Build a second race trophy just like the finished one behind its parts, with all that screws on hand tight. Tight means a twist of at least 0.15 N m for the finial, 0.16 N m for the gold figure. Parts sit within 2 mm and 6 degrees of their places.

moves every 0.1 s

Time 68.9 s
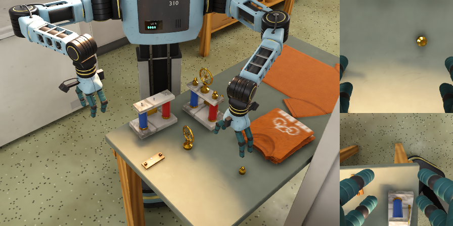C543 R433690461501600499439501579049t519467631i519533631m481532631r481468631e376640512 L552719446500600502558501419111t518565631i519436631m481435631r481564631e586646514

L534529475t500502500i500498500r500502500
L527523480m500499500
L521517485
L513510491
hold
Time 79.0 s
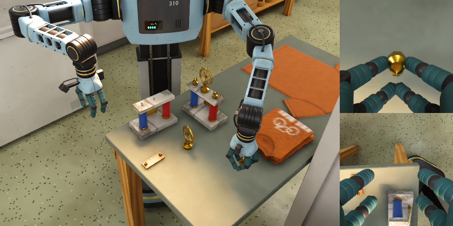C543 R433690461501600499439501579049t519467631i519533631m481532631r481468631e376640512 L557733436501600500577499436015t518516630i519485630m481494630r481504631e576656509

L463452523501494500500
L455458527501494500500e508474502
L452463529501494501500
L453465529501494501500
L454468529501493501500
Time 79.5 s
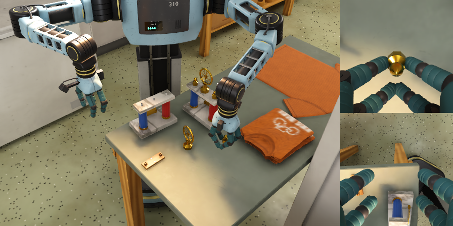C543 R433690462501600499439501579049t519467631i519533631m481532631r481468631e376640512 L541716446501600500582499443014t518516630i519485630m481494630r481504631e581645510

L453470529501493501500
L451474531501493501500
L448477532501494500500
L446480533501494500500
L445482532501494500500
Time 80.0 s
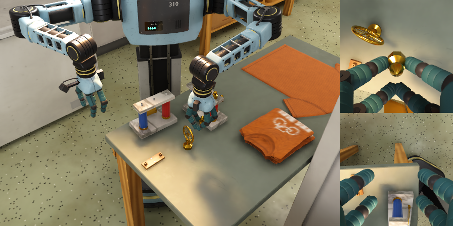C543 R433690462501600499439501579049t519467631i519533631m481532631r481468631e376640512 L521705457501600500587499450014t518516630i519485630m481494630r481504631e577639509

L446487532501494501500
L446491532501494501500
L446494532501494501500
L444495532500494501500
L444496533500494500500
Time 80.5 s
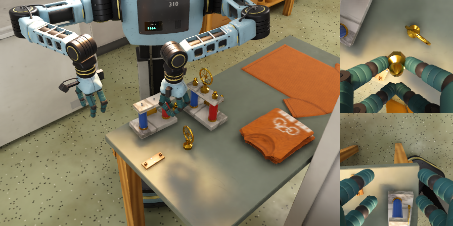C543 R433690461501600499439501579049t519467631i519533631m481532631r481468631e376640512 L499702469501600501591500458014t518516630i519485630m481494630r481504631e565637505

L444496533500494500500
L446495533500494501500
L448496532500495501500
L454501529500495501500
L462509525500496501500
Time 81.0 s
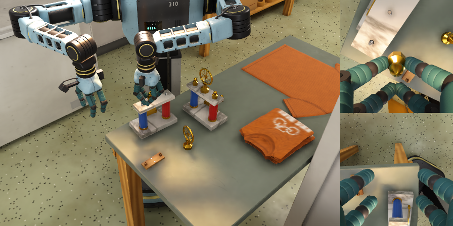C543 R433690462501600499439501579049t519467631i519533631m481532631r481468631e377640512 L477700482501600501594499465014t518516630i519485630m481494630r481504631e549636503

L475515517
L487518510
L496514504
hold
hold
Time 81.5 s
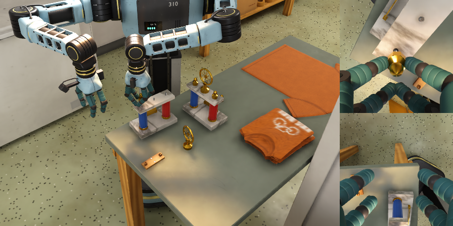C543 R433690461501600499439501579049t519467631i519533631m481532631r481468631e377640512 L470706486500600501595500468014t518516630i519485630m481494630r481504631e543639503

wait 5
L502500501
hold
hold
L501499501
hold
hold
Re500494499 L500503502e497498500
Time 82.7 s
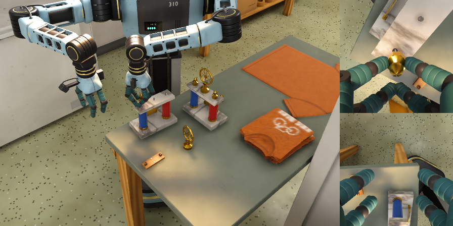C543 R433690461501600499439501579049t519467631i519533631m481532631r481468631e377640512 L470706486500600501595500467014t518516630i519485630m481494630r481504631e544639503

L499506502
L499508503
L499507503
L500505503
hold
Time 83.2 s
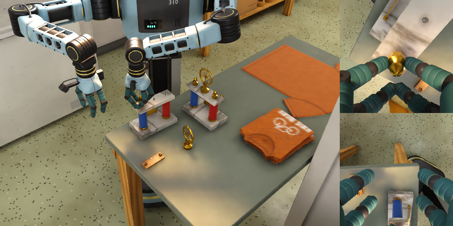C543 R433690462501600499439501579049t519467631i519533631m481532631r481468631e377639512 L470709486500600501595500468014t518516630i519485630m481494630r481504631e543639503

hold
hold
L501499501
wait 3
L502500502
L502501502
hold
L501501502
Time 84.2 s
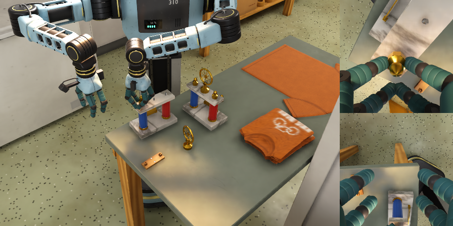C543 R433690462501600499439501579049t519467631i519533631m481532631r481468631e376639512 L470710487500600501595500467014t518516630i519485630m481494630r481504631e543639503

L501501502
L501502502
hold
L501501501
hold
